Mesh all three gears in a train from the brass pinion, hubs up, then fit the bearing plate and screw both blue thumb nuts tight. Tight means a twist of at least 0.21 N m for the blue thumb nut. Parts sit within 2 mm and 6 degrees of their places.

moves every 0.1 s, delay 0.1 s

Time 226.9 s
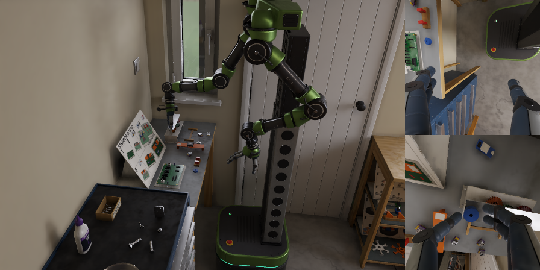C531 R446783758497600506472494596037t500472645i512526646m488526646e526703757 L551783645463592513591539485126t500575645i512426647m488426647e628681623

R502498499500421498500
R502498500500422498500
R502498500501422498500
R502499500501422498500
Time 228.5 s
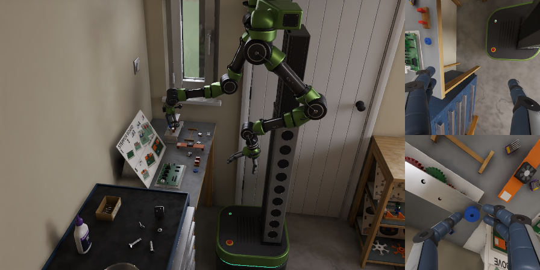C531 R446783757505600496558493419037t500473645i512526646m488526646e536707748 L551783645463592513591539485126t500575645i512426647m488426647e628681623

R499502501500441503500
R498501501500460503500
hold
hold
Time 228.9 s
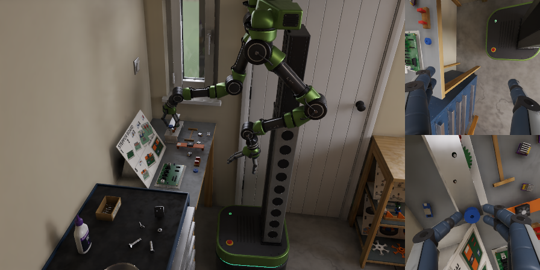C531 R446784758505600499594495467037t500473645i512526646m488526646e544710750 L551783645463592513591539485126t500575645i512426647m488426647e628681623

hold
hold
hold
R501499500t500504500i500496500m500496500
R501498500500502500500t500505500
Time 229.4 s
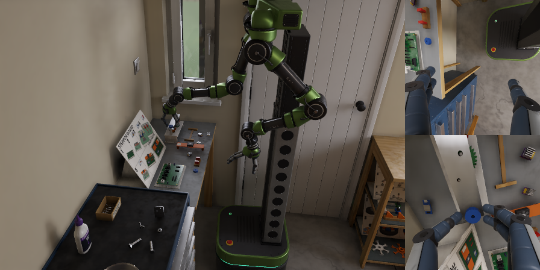C531 R446784758504600499596496471037t500473645i512526646m488526646e545710750 L551783645463592513591539485126t500575645i512426647m488426647e627681623

R501498500500507500500t500505500i500496500m500496500
R500498500500513500500t500505500i500496500m500496500
R500499500500525500500t500505500i500496500m500496500
R501499500500537500500t500502500i500496500m500496500
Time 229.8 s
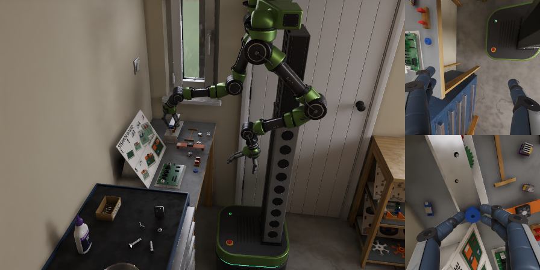C531 R446783758504600498591495459025t500479646i512521646m488521646e544710750 L551783645463592513591539485126t500575645i512426647m488426647e628681623

R501499500500553500500t500499500i500496500m500496500
R501499501500565500500i500496500m500495500
R500499501501573500500i500496500
R500499502501576500500i500501500m500495500
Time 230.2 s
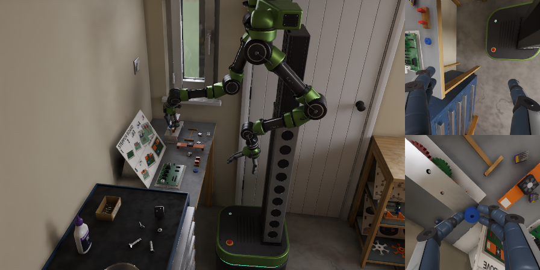C531 R446784758503600495549494413023t500477646i512516646m488517647e537708748 L551783645463592513591539485126t500575645i512426647m488426647e627681623

R500498501502577500500t500504499i500499500m500498499
R500498501502578500500t500508498i500496499m500494498
R501498501501578500500t500511496i500493497m500492496
R501498502501578499500t500511496i500492497m500492497
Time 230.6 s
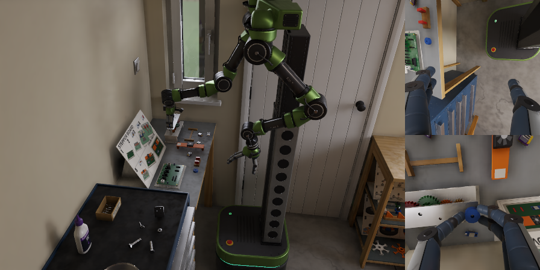C531 R446784757498600495477495403020t500479645i512516646m488516647e527704747 L551783645463592513591539485126t500575645i512426647m488426647e628681623

R501498501500578499500i500492497m500491497
R501498501500578499500
R501498500500578499500
R501498500499578499500
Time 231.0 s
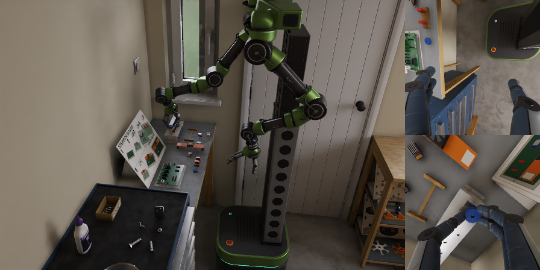C531 R446784757495600499411495454019t500480645i512516646m488516646e515697749 L551783645463592513591539485126t500575645i512426647m488426647e628681623

R501498500499578499500
R501498500499578500500
R501498500499578500500
R501498500498579501500
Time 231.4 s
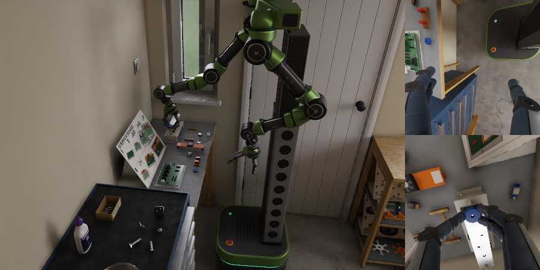C531 R446784757496600503407495537019t500480645i512516646m488516646e511694754 L551783645463592513591539485126t500575645i512426647m488426647e628681623

R500498500498579501500
R500498500498579501500
R500498500498579501500
R500498500498579502500
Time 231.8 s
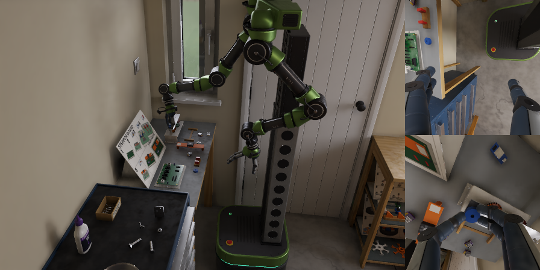C531 R446784757500600506478494597019t500480645i512515646m488515646e523702757 L551783645463592513591539485126t500575645i512426647m488426647e628681623

R500498500499579502500
R500498500499579502500
R499498500499579502500
R499498501500577503500
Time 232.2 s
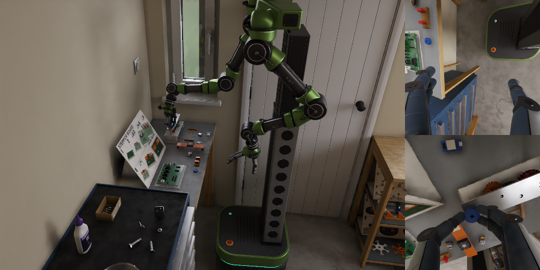C531 R446784757505600505550493586019t500479645i512515646m488515646e534706756 L551783645463592513591539485126t500575645i512426647m488426647e627681623

R499498500500570503500t500511497m500494498
R499498500500559504500
R499498500500540504500
hold
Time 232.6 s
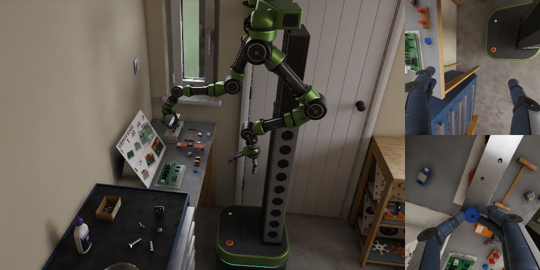C531 R446784758506600501597494524019t500480645i512515646m488515646e544710752 L551783645463592513591539485126t500575645i512426647m488426647e627681623

hold
hold
hold
hold
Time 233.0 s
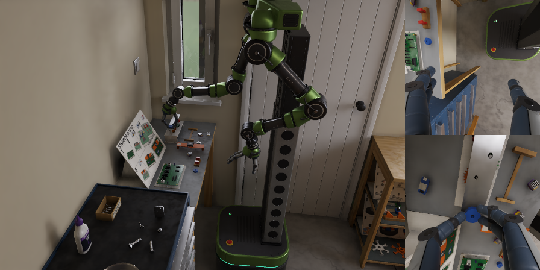C531 R446784758504600501598496517019t500480645i512516646m488516647e545710752 L551783645463592513591539485126t500575645i512426647m488426647e627681623

Rt500507498i500494498m500494498
R500498500500497500500t500502499i500498499m500498499
R500497500500492500500t500499500i500501500m500501500
R500496500500480500500t500498500i500502500m500502500
R501494500500466500500t500497500i500503500m500503500
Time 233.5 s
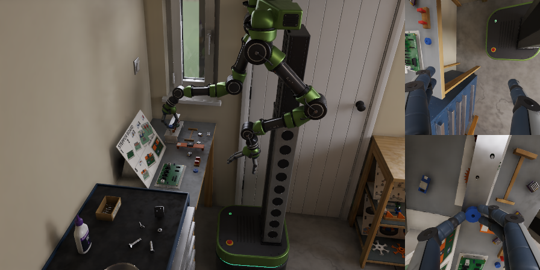C531 R445783757504600501597495525022t500479645i512518646m488518647e544710752 L551783645463592513591539485126t500575645i512426647m488426647e628681623

R501495500500449500500t500496500i500503500m500504500
R502497499500436500500t500494500i500507500m500509499
R501499499499427500500t500496500m500507500
R500499499499423500500i500505500m500504500
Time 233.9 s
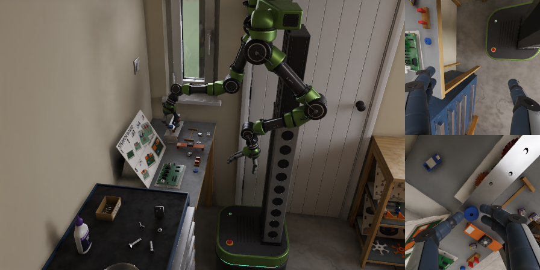C531 R446782757504600505571494570032t500474645i512523646m488524647e541709754 L551783645463592513591539485126t500575645i512426647m488426647e628681623

R500499499499421500500
R500499499498421499500
R501498499499421499500
R502498499499421499500
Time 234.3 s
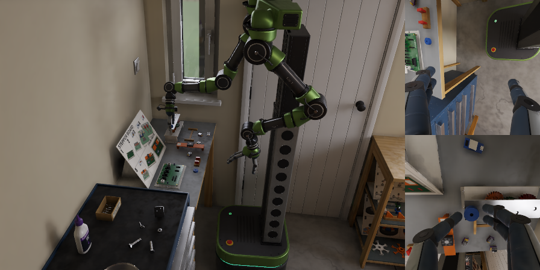C531 R446782757498600506483494598036t500473645i512526646m488526647e526703757 L551783645463592513591539485126t500575645i512426647m488426647e627681623

R503498499499421498500
R503498500500421498500
R502498501500422498500
R503499501501422498500
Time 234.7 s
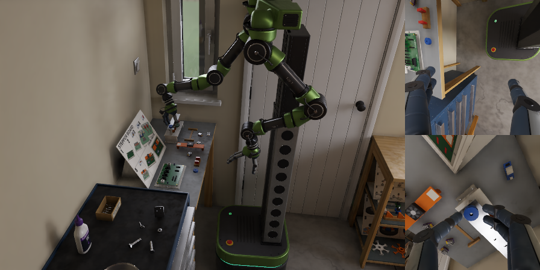C531 R446782757494600503419494559036t500473645i512526646m488526647e516698757 L551783645463592513591539485126t500575645i512426647m488426647e628681623

R502499501501421498500
R503499500501421498500
R502498500501421499500
R502499501502421499500
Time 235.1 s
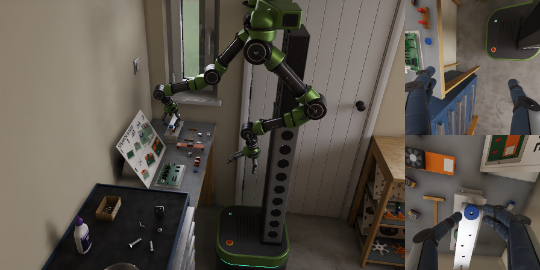C531 R446782757495600497406494467036t500473645i512526646m488526647e513696751 L551783645463592513591539485126t500575645i512426647m488426647e628681623

R501499501502421500500
R501500501502421500500
R501499501502421500500
R502499502502421500500
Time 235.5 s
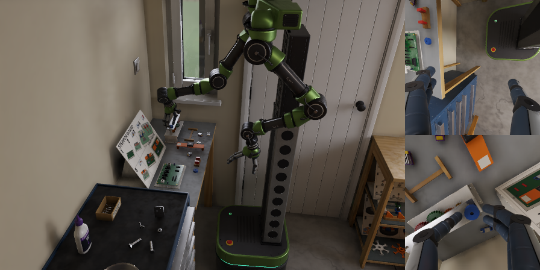C531 R446782757498600494455494411036t500473645i512526646m488526647e520700748 L551783645463592513591539485126t500575645i512426647m488426647e628681623

R502499501502421501500
R501499501501421501500
R500500501501421501500
R500501501501422502500
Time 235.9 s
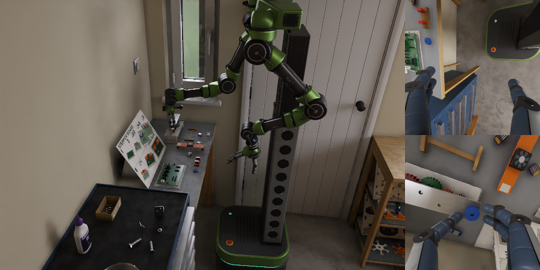C531 R446782758504600495539494408036t500473645i512526646m488526647e533706748 L551783645463592513591539485126t500575645i512426647m488426647e628681623

R499503500501429503500
R499503501500440503500
R498502501500460503500
R499500501
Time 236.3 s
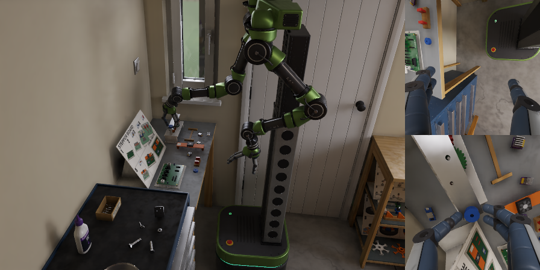C531 R446783758506600498591494460036t500473645i512526646m488526647e543710750 L551783645463592513591539485126t500575645i512426647m488426647e628681623

hold
hold
hold
hold
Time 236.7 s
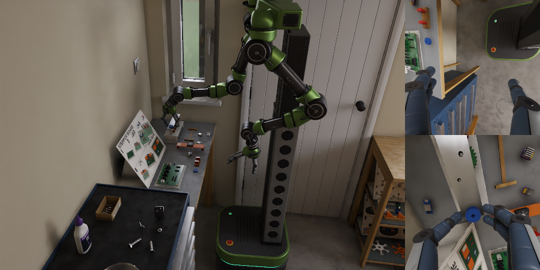C531 R446783758504600499596496471036t500473645i512526646m488526647e545710750 L551783645463592513591539485126t500575645i512426647m488426647e627681623

R500500500500501500500t500504500i500496500m500496500
R500499500500502500500i500495500m500495500
R500499500500506500500t500504500m500495500
R500499500500512500500t500504500i500495500m500495500
R501500500500525500500t500504500i500495500m500495500
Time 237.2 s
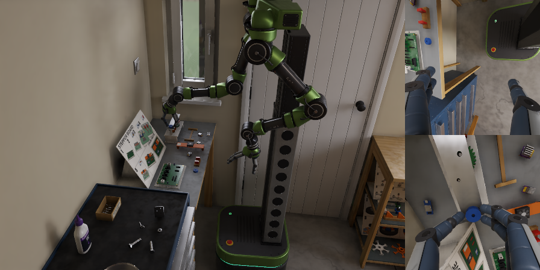C531 R445783758504600499595496468028t500477645i512522646m488522647e544710750 L551783645463592513591539485126t500575645i512426647m488426647e628681623

R501500500500538500500t500504500m500495500
R501500501500551500500t500504500i500495500m500500499
R501500501500561500500t500501500i500499500m500499500
R501500501501567500500t500505498i500498499m500496499
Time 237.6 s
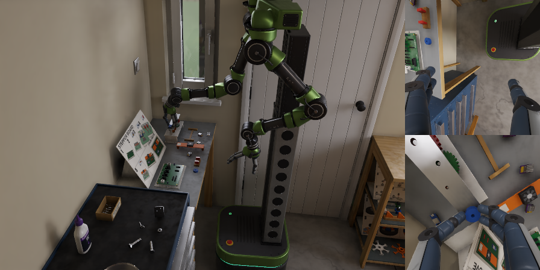C531 R446784758504600496573495432021t500480646i512517647m488519647e542709749 L551783645463592513591539485126t500575645i512426647m488426647e628681623

R501500501501569500500t500509497i500495498m500493498
R501500501502570500500t500511495i500493497m500492497
R501500501501571500500t500510496
R501499500501571500500i500493498m500492498
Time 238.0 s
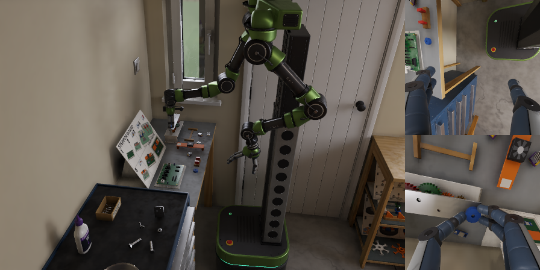C531 R446784758500600495506495400019t500481645i512517646m488517646e532706748 L551783645463592513591539485126t500575645i512426647m488426647e627681623

R501499500501571500500
R501499500500570499500
R501499500500570499500
R501499500500571499500
